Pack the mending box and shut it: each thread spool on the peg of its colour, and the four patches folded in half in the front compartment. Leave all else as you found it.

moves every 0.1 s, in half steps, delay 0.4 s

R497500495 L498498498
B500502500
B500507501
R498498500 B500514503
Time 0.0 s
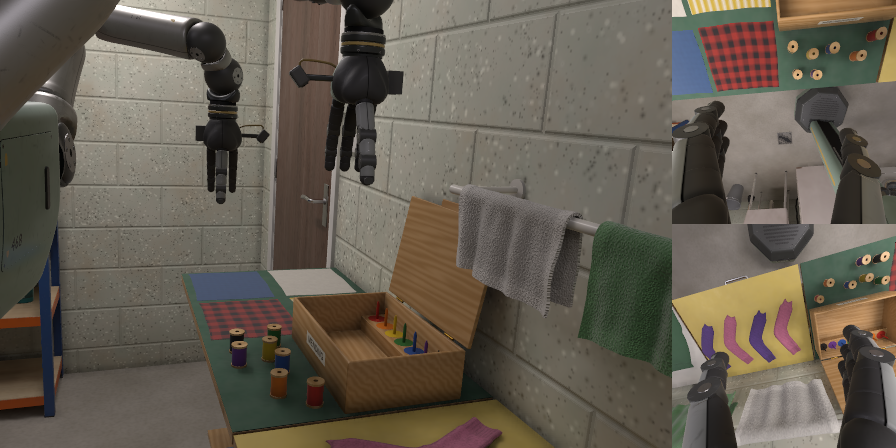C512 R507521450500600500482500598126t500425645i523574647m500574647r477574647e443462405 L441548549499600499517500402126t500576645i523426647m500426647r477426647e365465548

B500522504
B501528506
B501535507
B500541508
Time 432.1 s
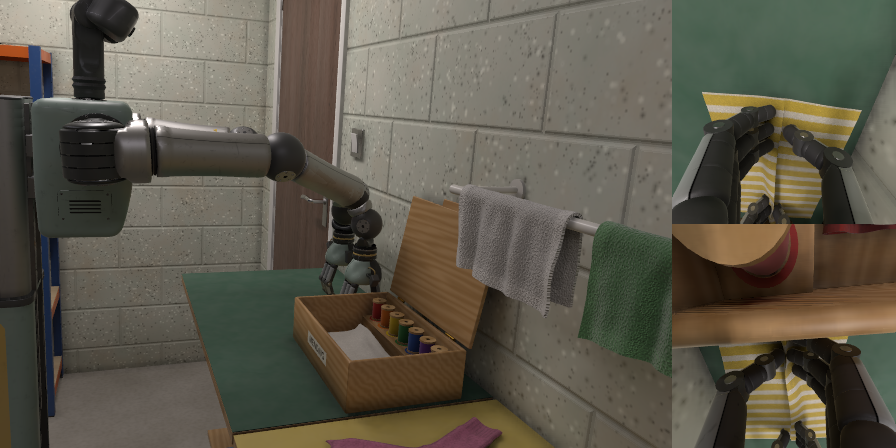C512 R521628594500600500406500467000t500492644i523515646m500509645r477515647e471527544 L508629634500600500594500533010t500508644i523482646m500481648r477482647e437530637

R498498498 L498502500t500511501i500501500m500503499r500502500
R498494498 Lt500514501i500498500m500500498r500498499
R498488500 L498498500t500516501i500494500m500496498r500494500
R496484499500502500500m500491496 L496494499t500514501i500491500m500492499r500491500
R494478499 L494488499500500500500t500513500i500488500m500488500r500489500
R494474499 L492482499500500502500t500512500i500489500m500489500r500490500
R492472499500500502500 L492478497i500493500m500493500
R492474499 L492478497498500502500r500496500
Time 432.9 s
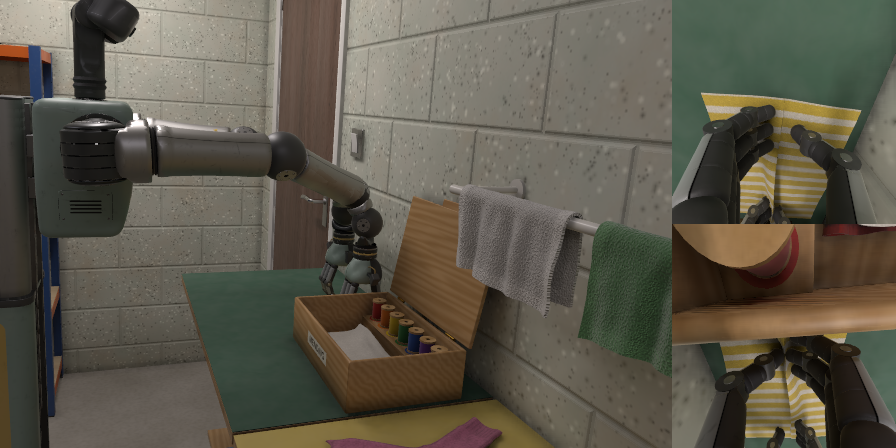C512 R522627594500600500406500467000t500492644i523515647m500509644r477515647e471526543 L508629634500600500594500533025t500521645i523479646m500479646r477479647e437529637

R494476501500500502500 L492482497
R493476503500500502500 L492488497t500501500
R491474503502500502500 L492490497
R492474501502500502500 L492490497
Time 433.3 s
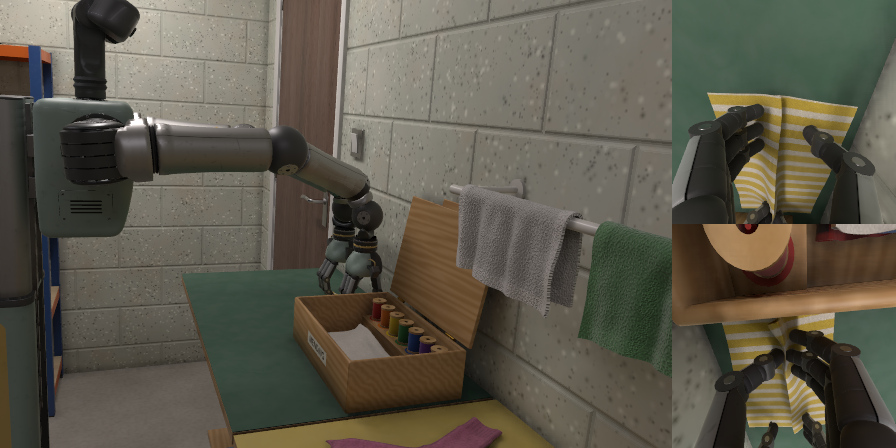C512 R521622594500600499405499468000t500491644i523515647m500509644r477515647e472522543 L508626633499600500594501533048t500533645i523468647m500468646r477468647e437526638

R494478499 L494490497500500502500
R494482501500500502500 L494492497
R494486499 L494494497
R496490497500500502500
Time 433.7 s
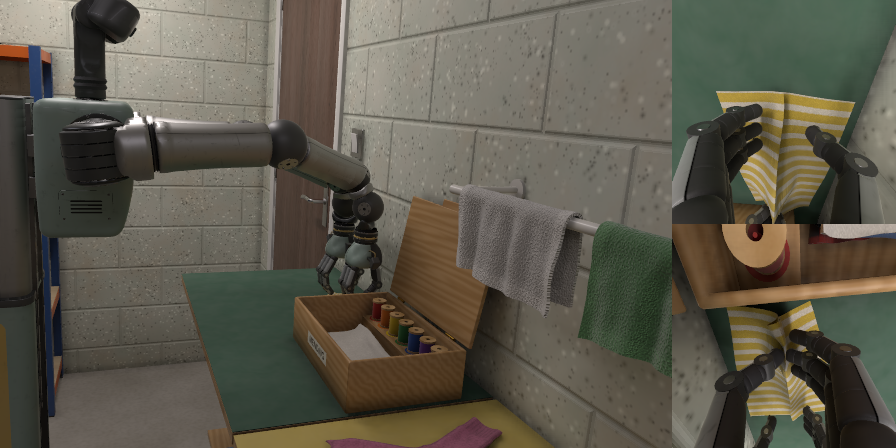C512 R520617595498600500405498468000t500491644i523515647m500509644r477515647e471520542 L507623633498600499594502533050t500535645i523467646m500467646r477467647e437525639

hold
hold
R494500497
hold
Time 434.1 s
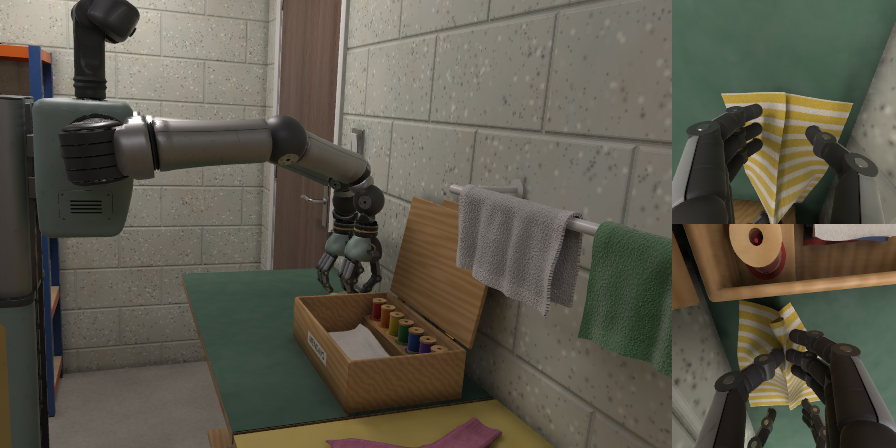C512 R520614595497600500405497468000t500491644i523515647m500509644r477515647e471518543 L507622633497600499594503533050t500535645i523467646m500467646r477467647e437524638

hold
hold
hold
L494496499
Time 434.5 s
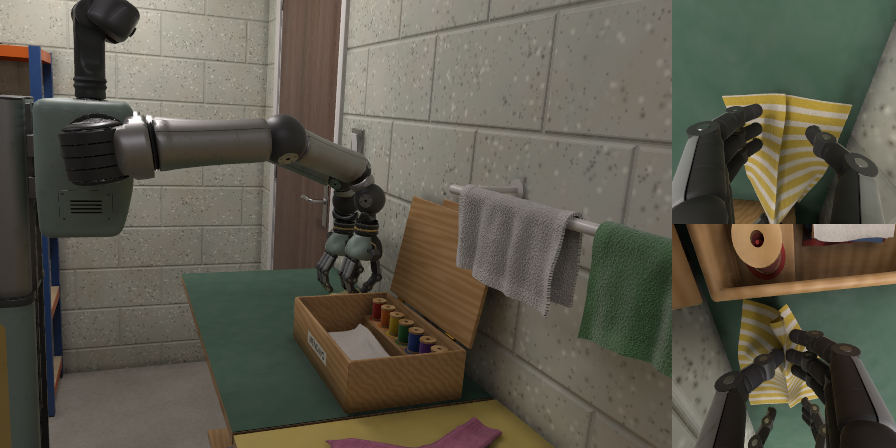C512 R520613595496600500405496468000t500491644i523515647m500509644r477515647e471518543 L507622633497600499594503533050t500535645i523467646m500467646r477467647e437524638

hold
L494498501
hold
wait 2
R496496499 L496498497
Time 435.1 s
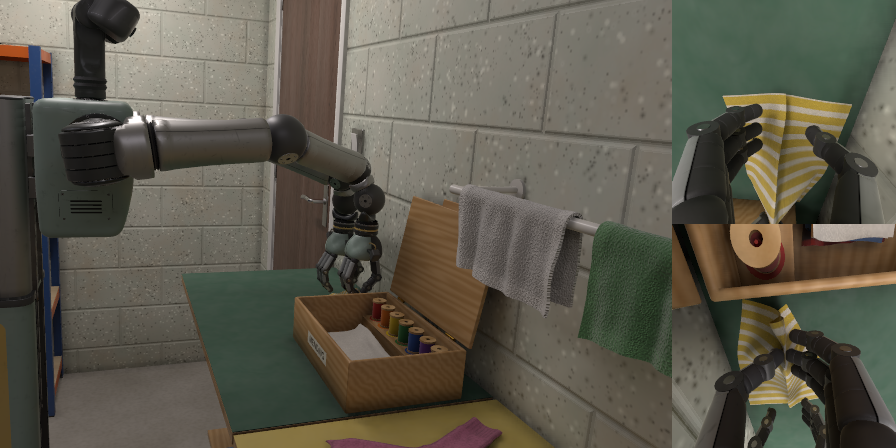C512 R520613595496600500405497468000t500491644i523515647m500509644r477515647e471518543 L507622633497600499594503533050t500535645i523467646m500467646r477467647e437524638

R496492499
R496490501502500500500 L499498496
R495488503 L499496494
R495484503502500500500 L499496492500500502500
R493480505502500502500 L501496494
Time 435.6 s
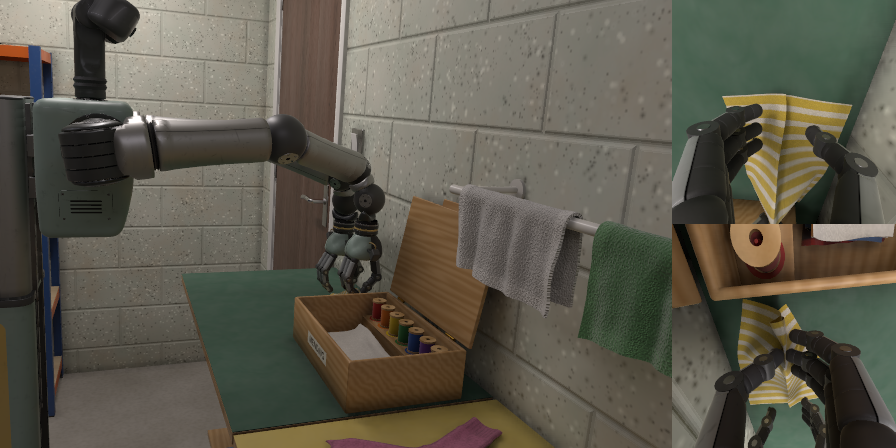C512 R520613595496600500405497468000t500491644i523515647m500509644r477515647e471518543 L507622633497600499594503533050t500535645i523467646m500467646r477467647e437524638

R493480505502500502500 L501498492
R493480505502500502500 L499498492
R493482503502500502500 L499498494500500502500
R495486503 L499496496
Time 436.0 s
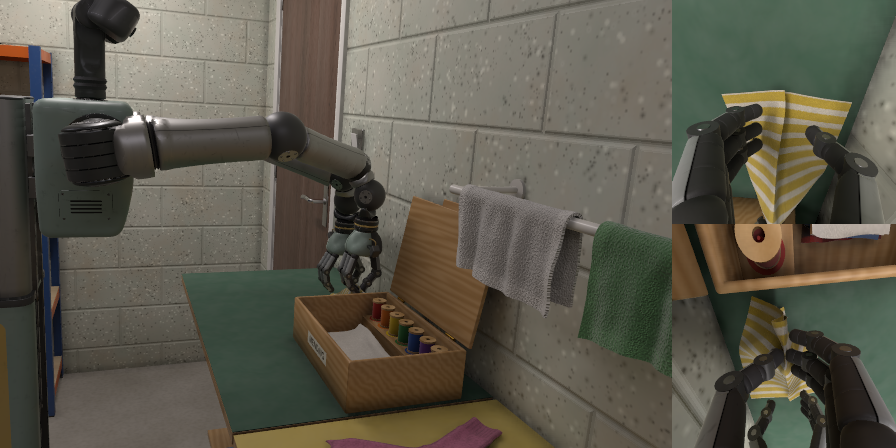C512 R519610597495600501406496467000t500491644i523515647m500509644r477515647e471516543 L508622631496600499594504533050t500535645i523467646m500467646r477467647e438526634

R496490501502500500500 L497496493
R494492499 L494498497
R494496499
hold
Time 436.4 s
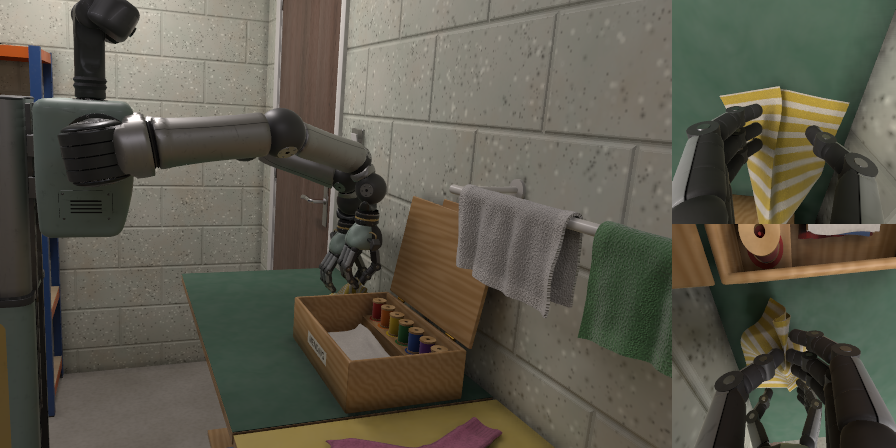C512 R519606598494600502406495467000t500491644i523515647m500509644r477515647e470515545 L510621630495600498594505533050t500535645i523467646m500467646r477467647e438527629

hold
hold
hold
hold
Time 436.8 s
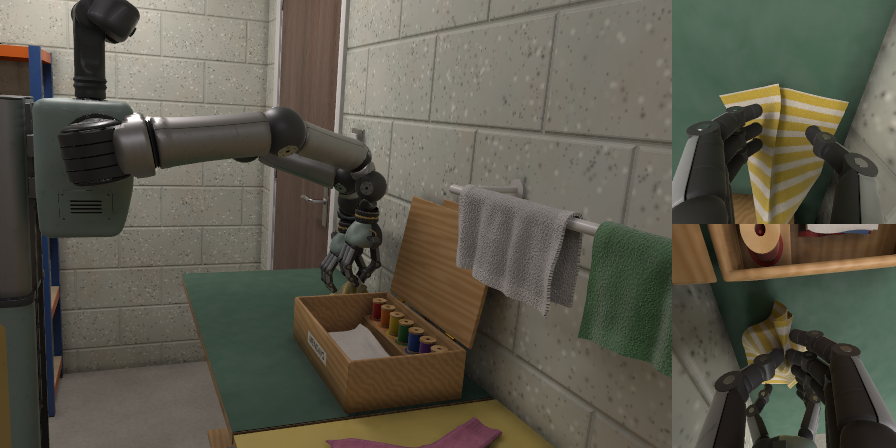C512 R519606598494600503406495467000t500491644i523515647m500509644r477515647e470515544 L510621630495600499594505533050t500535645i523467646m500467646r477467647e438528629

hold
R496498497 L492498499
hold
hold
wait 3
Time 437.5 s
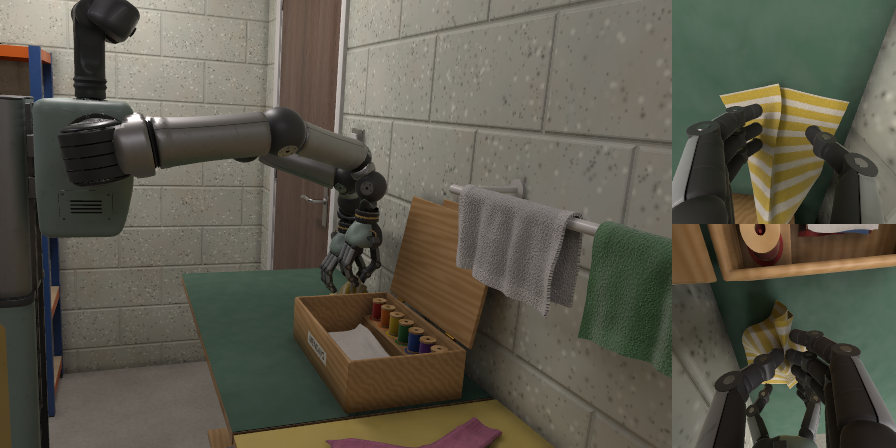C512 R519606598494600503406495467000t500491644i523515647m500509644r477515647e470515544 L510621630495600499594505533050t500535645i523467646m500467646r477467647e438527629

L494502501
R496500497 L494506499
R496502497 L492510499
R494502499 L494510499500498500500
R494502499 L494512499
R494502499502498502500 L494514497
R496502497 L492516499
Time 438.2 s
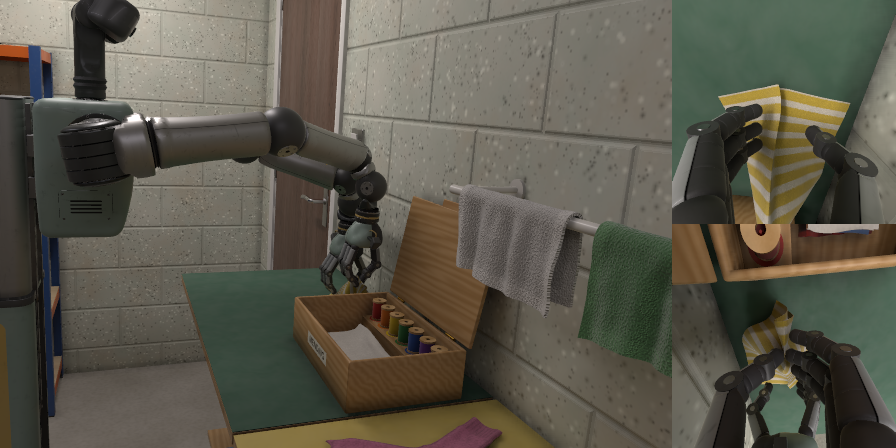C512 R519606598494600503406495467000t500491644i523515647m500509644r477515647e470515544 L510623630495600499594505533050t500535645i523467646m500467646r477467647e438529629

R496502497500500500500 L494512499
R494502497 L494510501
L494506499
R496500497 L492504499
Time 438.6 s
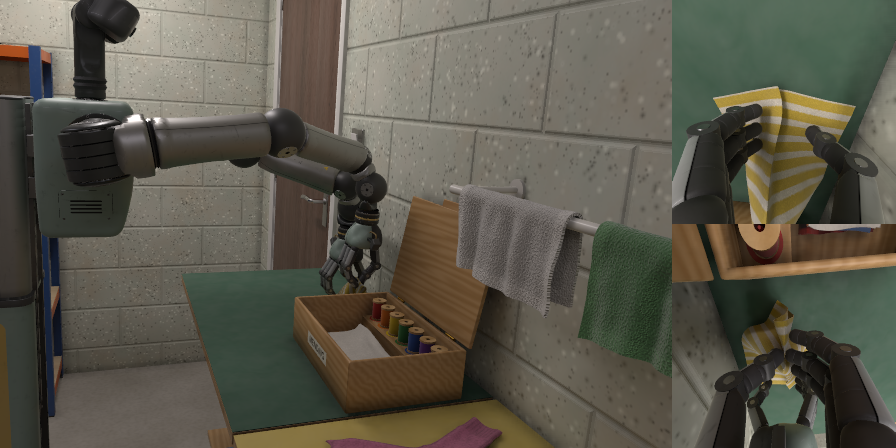C512 R519607598493600504406495466000t500491644i523515647m500509644r477515647e470515544 L510626629495600498594505533050t500535645i523467646m500467646r477467647e439531627

hold
hold
hold
hold
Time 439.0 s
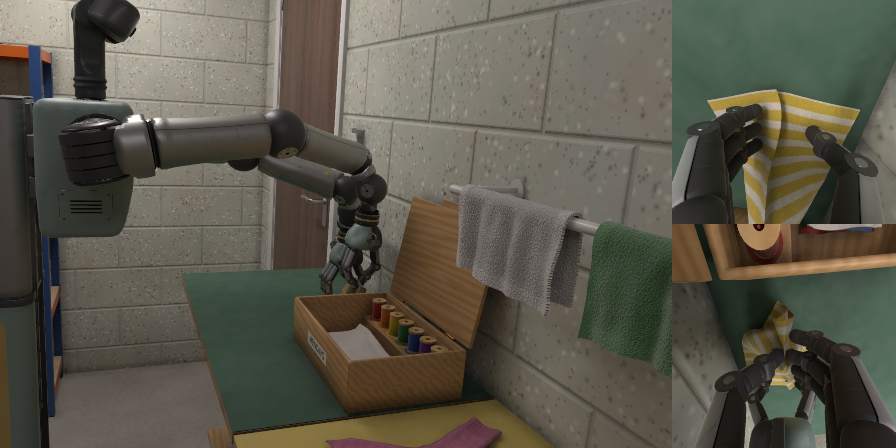C512 R519607598493600504406495467000t500491644i523515647m500509644r477515647e470516544 L510628629495600498594505533050t500535645i523467646m500467646r477467647e439533626

L494498499
L494500499
hold
L492500501
L492500501
L494500501
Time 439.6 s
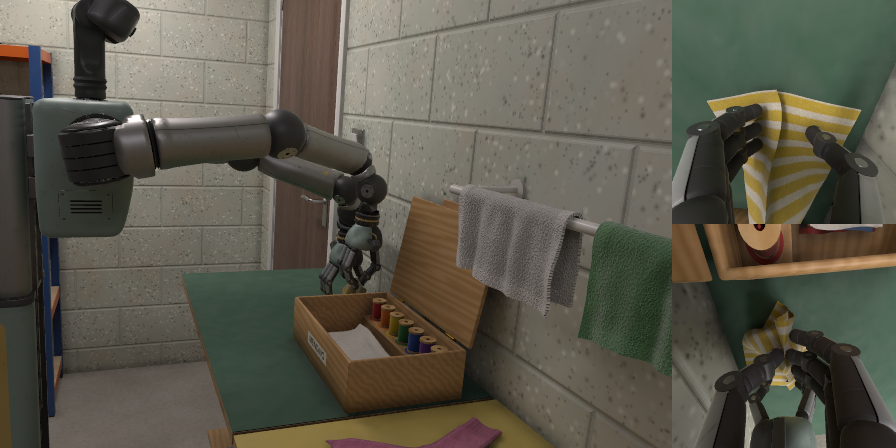C512 R519607598493600504406495467000t500491644i523515647m500509644r477515647e470516544 L510628629495600498594505533050t500535645i523467646m500467646r477467647e439533626

L494500499
hold
L492500499
hold
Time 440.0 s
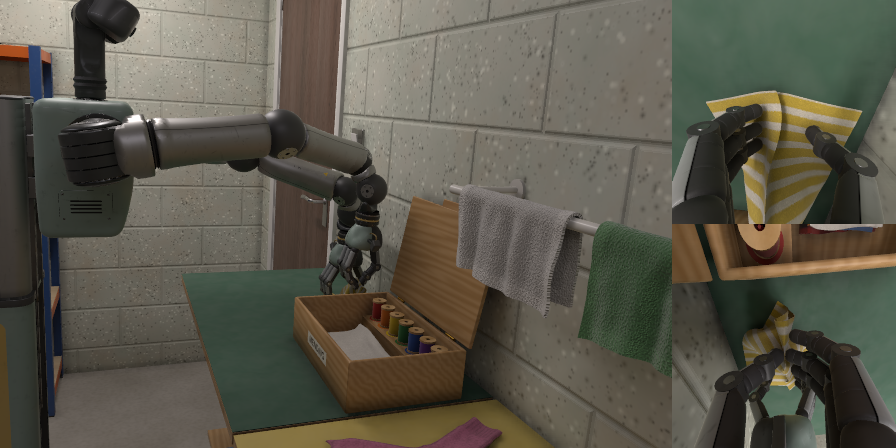C512 R519607598493600504406495467000t500491644i523515647m500509644r477515647e470516544 L510629630495600498594505533050t500535645i523467646m500467646r477467647e439534626

hold
Lt500496500i500503500m500503500r500503500
Lt500493500i500507500m500506500r500507500
Lt500489500i500510500m500509500r500510500
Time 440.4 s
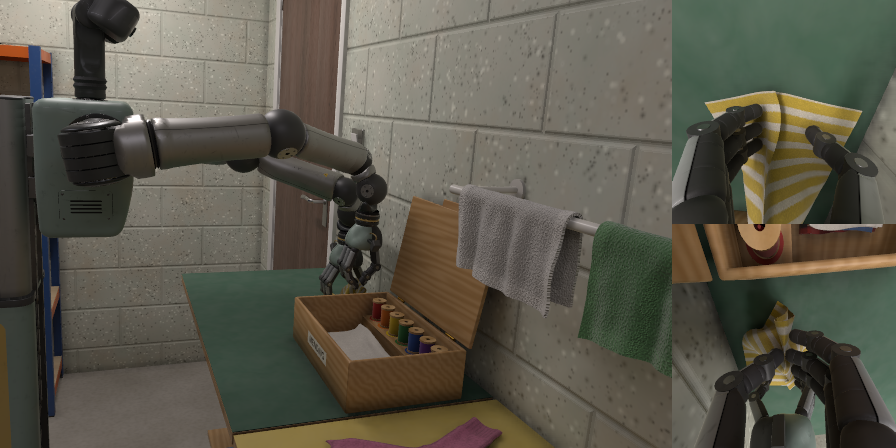C512 R519607598493600504406495467000t500491644i523515647m500509644r477515647e470516544 L510629629495600499594505533050t500534645i523467646m500467646r477467647e439534626

Lt500488500i500511500m500511501r500512500
Lt500487500i500512500m500511501r500512500
Lt500489500i500505500m500510500r500505500
Lt500494500i500505500m500505500r500505500
Lt500496498i500502499m500502499
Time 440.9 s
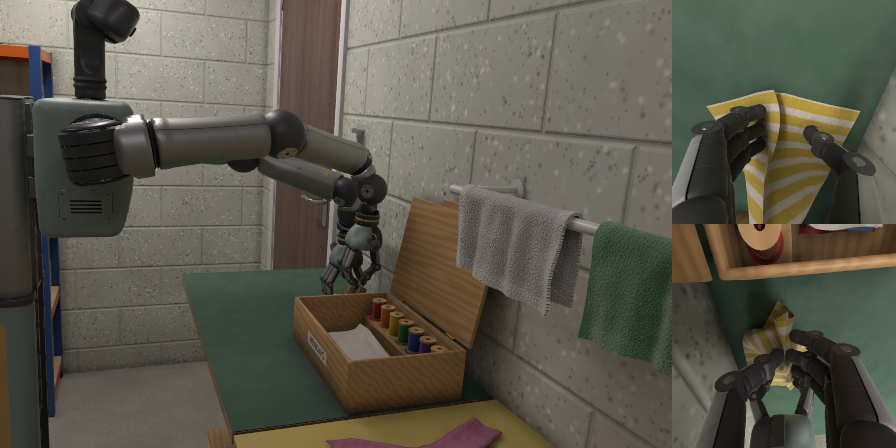C512 R519607598493600504406495467000t500491644i523515647m500509644r477515647e470516544 L510629629496600499594505533038t500529645i523475647m500474646r477475647e439534626

Lt500491496i500506498m500505498r500506498
Lt500486494i500508497m500508497r500508497
Lt500488496i500507499m500507498
Lt500493498i500504500m500504499r500504499
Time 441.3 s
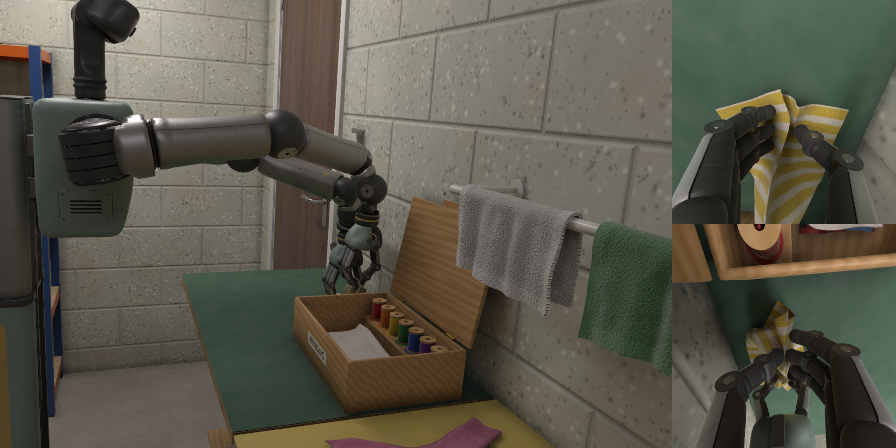C512 R519607598493600504406495467000t500491644i523515647m500509644r477515647e470516544 L510629629495600499594505533020t500520646i523483647m500483647r477483647e439534626

L494498499t500498500
Lt500501501m500501500r500500501
L492500499t500503502i500499501m500500501r500499501
Lt500504502i500498501
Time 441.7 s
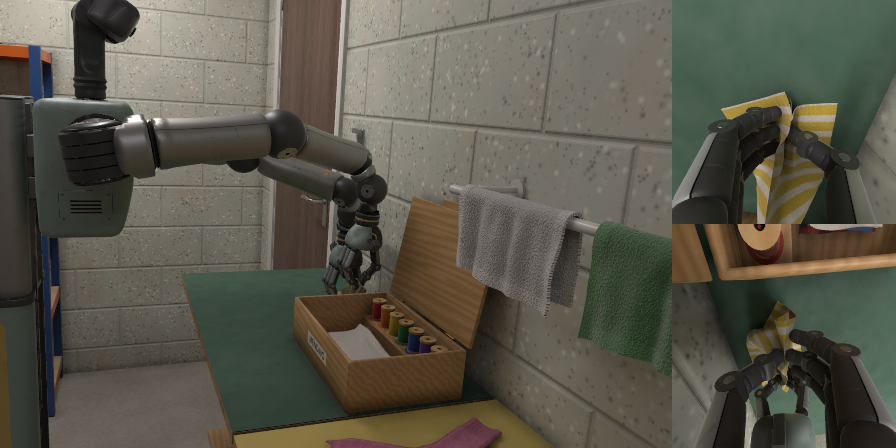C512 R519607598493600504406495467000t500491644i523515647m500508644r477515647e470516544 L510629629495600498594505533002t500509641i523490645m500489645r477490644e439534626

L492502499t500504502m500499501r500499501
hold
Lt500503501r500499501
Lr500499501
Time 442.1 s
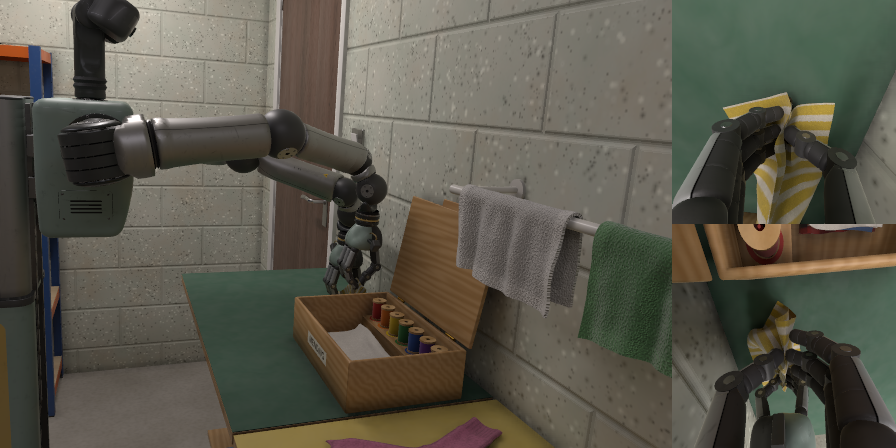C512 R519607598493600504406495467000t500491644i523515647m500508644r477515647e470516544 L510630629495600498594505533003t500510642i523490645m500489645r477490645e439534626

Li500499501
Lt500494500i500497501m500509496r500496501
hold
Lt500495500m500509496
Li500498500m500509496
hold
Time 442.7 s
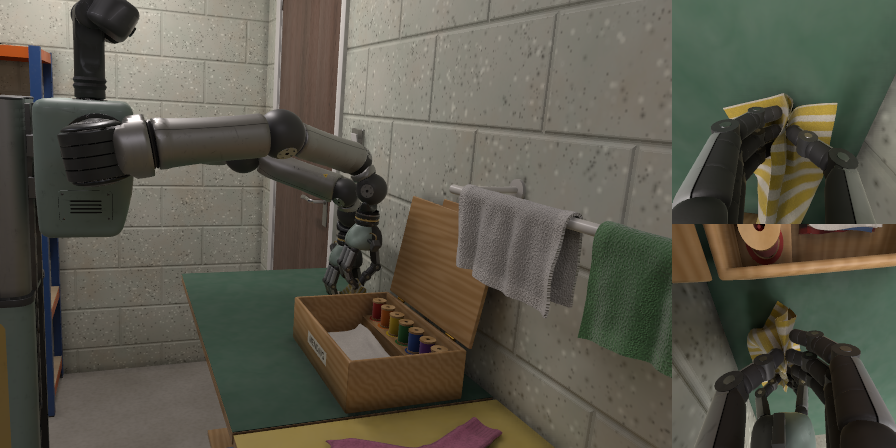C512 R519607598493600504406495467000t500491644i523515647m500508644r477515647e470516544 L510630629495600498594505533005t500512643i523489646m500489645r477490646e439534626

hold
Lr500499500
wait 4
L490496500
R496496497 L490488500498500502500
R497494493 L489476502
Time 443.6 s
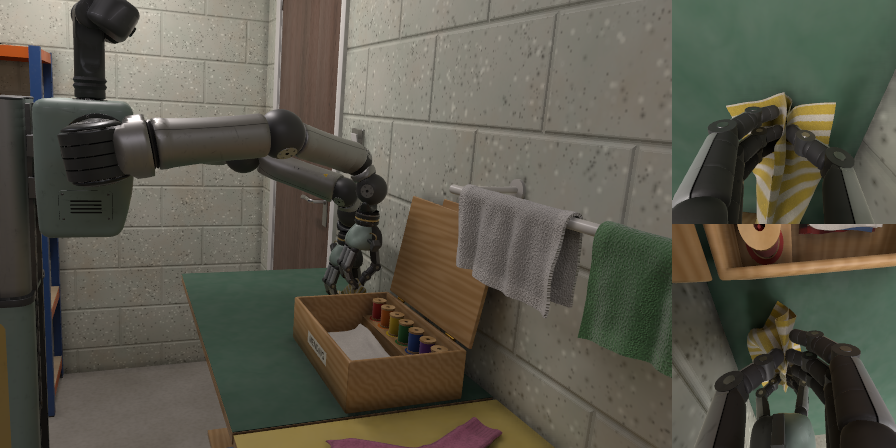C512 R519607598493600504406495467000t500491644i523515647m500508644r477515647e470516544 L510629629496600499594505533000t500510644i523486646m500492644r477486647e439534626

R495492491 L487466504498500500500
R495488491 L483456505
R493484491 L483452505498502500500
R491482490 L481448505498502500500m500509496
R490480490500500502500 L481450503
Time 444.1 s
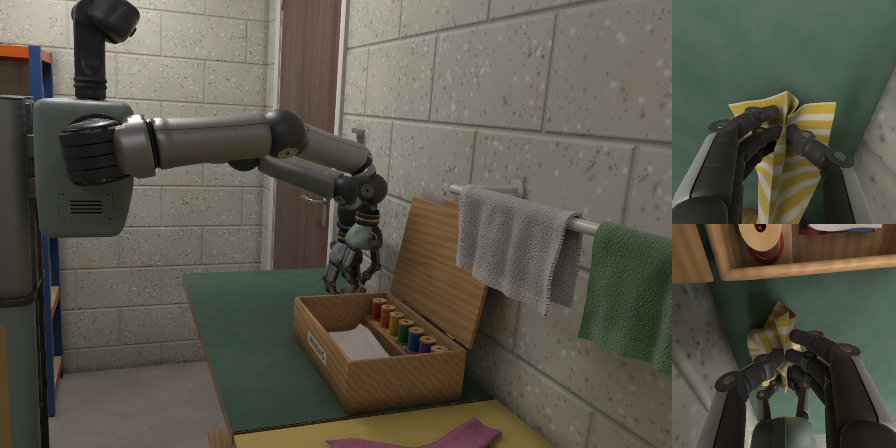C512 R519607598493600503406495467000t500491644i523515647m500508644r477515647e470515543 L509626630495600498594506533000t500510644i523486646m500493644r477486647e438530629

R491482492 L482450501498500502500
R491486494 L482450499
R489484494 L480450499498500502500
R483476493498500502500 L478452500498500502500
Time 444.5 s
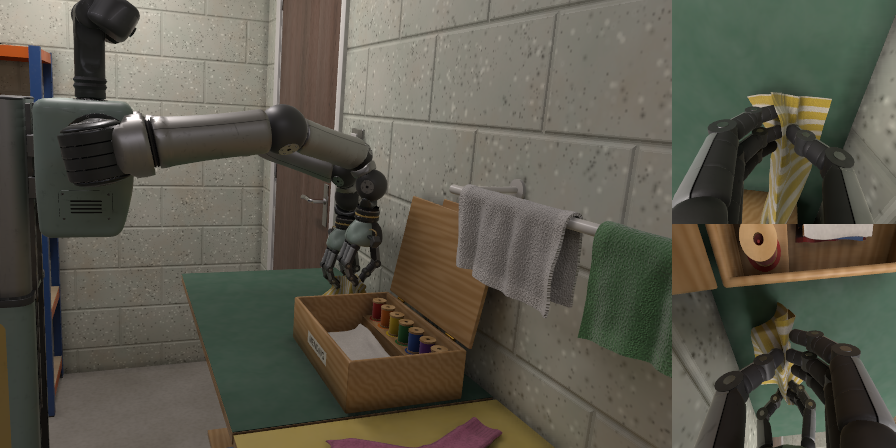C512 R518604596493600503406495467000t500491644i523515647m500508644r477515647e471512541 L507616631495600496594506532000t500511645i523486646m500493644r477486647e436520638

R477470490 L476454498498500502500
R473468489500500502500 L472454495498500502500e487464514
R472466487499500504500e499472484 L469456493497500504500e483462513
R468468488e494468489 L465458490e486462512
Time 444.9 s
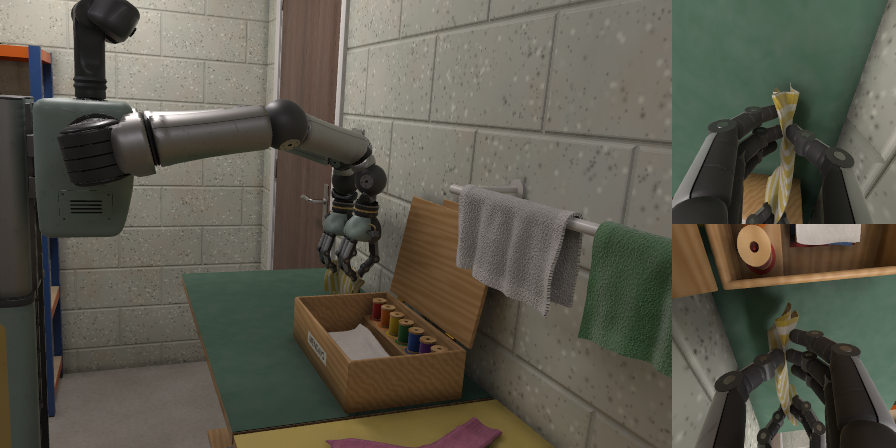C512 R517600595492600503406494467000t500491644i523515647m500508644r477515647e471509539 L504606631495600495594507532000t500511645i523485646m500493644r477486647e434513643

R468470488497500504500e496472487 L465460492497500504500e482464511
R468470488e496476487 L463462492497500504500
R468470488499500504500m500491496e496476487 L463464492497500504500
R464470488499500504500e494470485 L463466490m500509496e484472511
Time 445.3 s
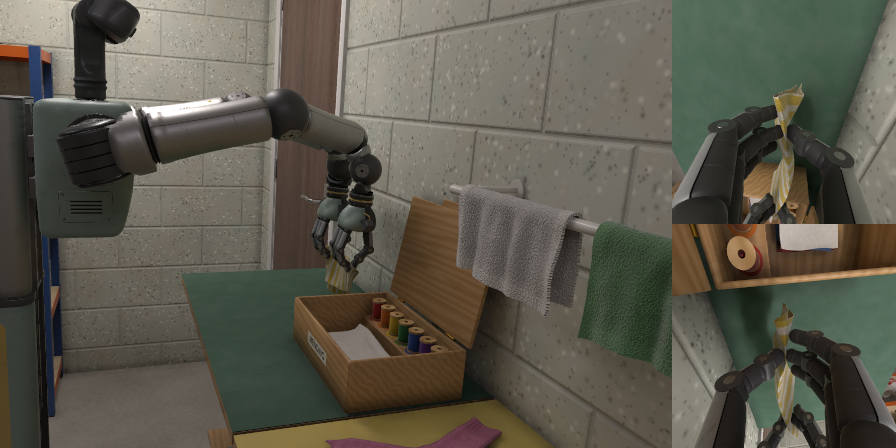C512 R511593593490599502406492467000t500491644i523515647m500508644r477515647e471502534 L498597630493600493594509532000t500511645i523485646m500493644r477486647e430504649

R460472485499498504500 L462468487497500504500e480468511
R456474482 L456470486e479472515
R454478482500500502500 L454476484
R454482484 L454482484
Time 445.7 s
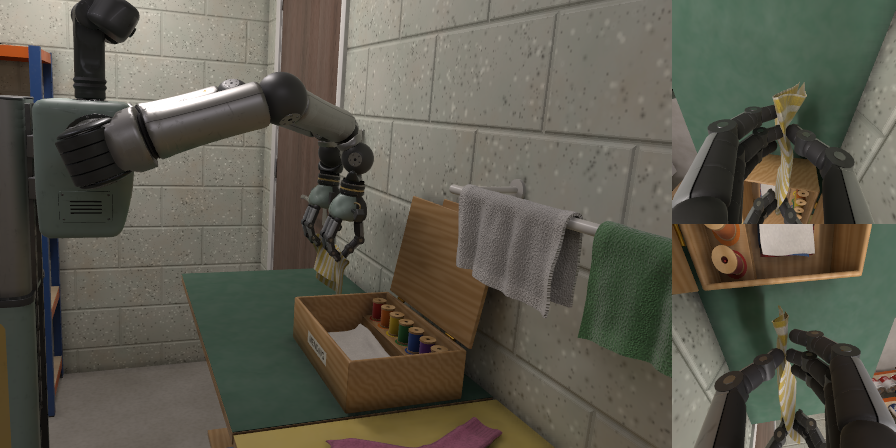C512 R505587591488599501406489467000t500491644i523515647m500508644r477515647e470496529 L491589628491599491594511532000t500511645i523485646m500494644r477486647e425496653

R454484484498500502500e495480479 L454486484500500502500
R454486484e491474482 L456486484
R458488485500500502500e493480481 L460488487500502502500e484484509
R464490486 L464490488e484478501
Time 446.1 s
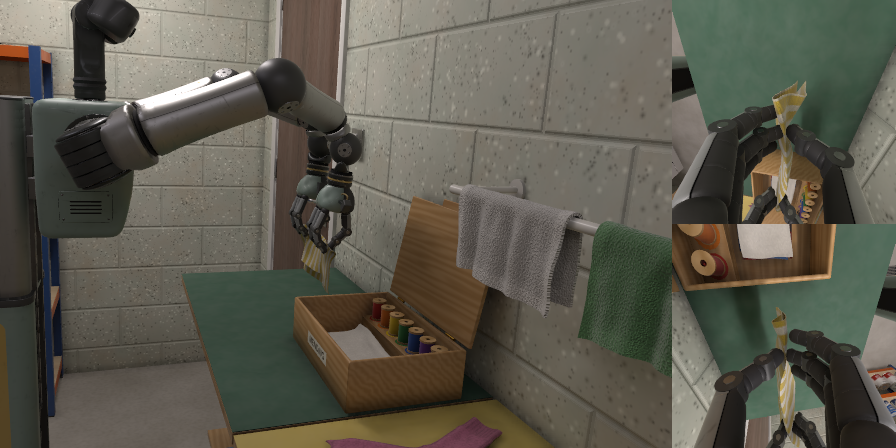C512 R496582588487599501407488466000t500491644i523515647m500508644r477515647e470492521 L482583625490599491594513532000t500511645i523485646m500494644r477486647e419491659

R475492490500500502500 L475492490500500502500e490484500
R483496493 L483496493
R490498496500500502500
hold
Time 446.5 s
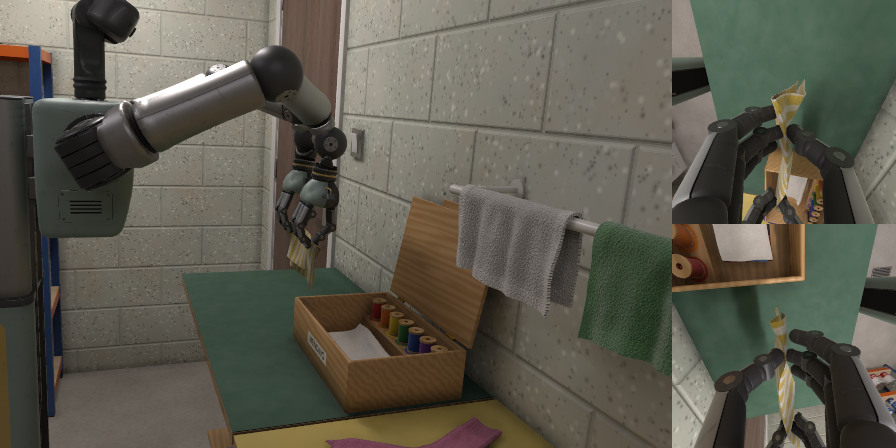C512 R487580585486599500407487467000t500491644i523515647m500508644r477515647e469487516 L473581623489599490594514531000t500511645i523485646m500494644r477486647e415487662

L498498500
hold
hold
hold
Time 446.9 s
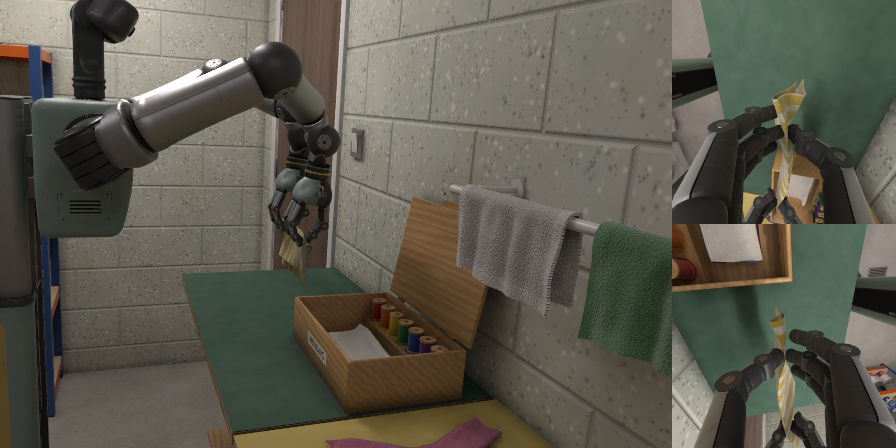C512 R484579584485599500407486467000t500491644i523515647m500508644r477515647e469487515 L471580621488599490594514532000t500511645i523485646m500494644r477486647e414486662

hold
L500498498
hold
hold
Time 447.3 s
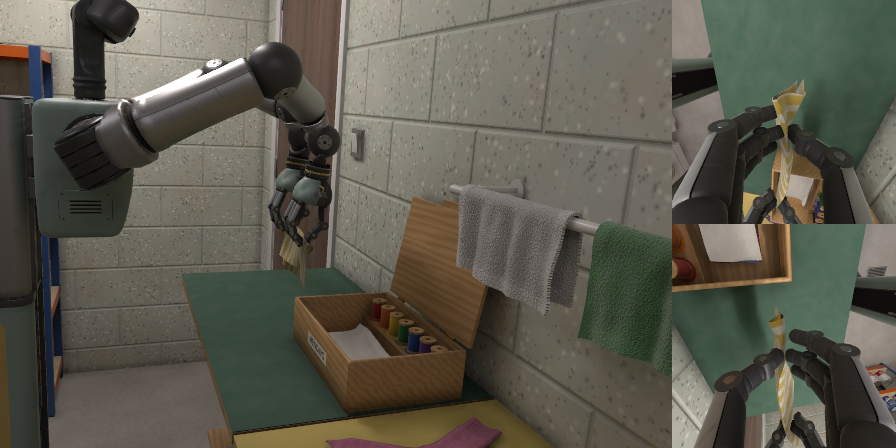C512 R484579584485599500407486467000t500491644i523515647m500508644r477515647e469487515 L471580621488599490594515532000t500511645i523485646m500494644r477486647e414486662

hold
hold
hold
hold
